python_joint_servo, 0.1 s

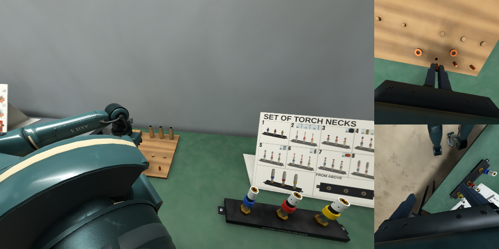R joints 114 48 -67 118 -53 116 -97, 300 -185 341, 0 0 -100, 0 100 0, 110. L joints 95 132 -97 125 -94 88 36, 157 524 77, 0 -1 -100, 66 -75 1, 8. Torso joints 377. Base. Head 50 32. Camera 87 69 487, 55 65 -53, 77 -64 0
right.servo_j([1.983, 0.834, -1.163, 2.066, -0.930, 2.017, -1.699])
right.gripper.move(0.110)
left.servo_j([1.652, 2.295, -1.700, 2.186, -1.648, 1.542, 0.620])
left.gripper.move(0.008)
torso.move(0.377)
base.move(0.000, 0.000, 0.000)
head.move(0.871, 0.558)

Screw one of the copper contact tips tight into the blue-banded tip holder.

right.servo_j([1.982, 0.835, -1.163, 2.066, -0.931, 2.017, -1.700])
left.servo_j([1.650, 2.276, -1.693, 2.212, -1.642, 1.548, 0.690])
left.gripper.move(0.000)
